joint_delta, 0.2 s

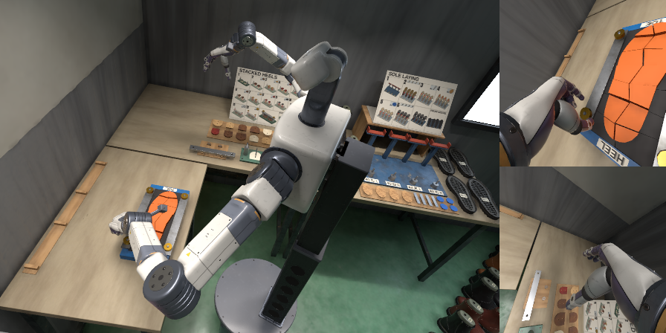R joints 72 62 -43 112 -112 94 -141, 538 -317 432, 0 0 -100, 100 0 0, 96, tips 15 -12 123, 21 106 124, 4 106 125, -13 107 122, -28 104 102. L joints 33 71 -65 107 44 -33 32, 486 334 69, 1 0 -100, -95 32 -1, 28, tips 15 -17 124, 15 -76 126, 7 -43 74, -10 -40 66, -21 -39 60. Torso joints 817. Camera -39 786 1066, 22 -70 -68, -89 -43 16

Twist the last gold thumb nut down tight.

L475493524513434466594499t500500500i500500500m500500500r500500500l500500499
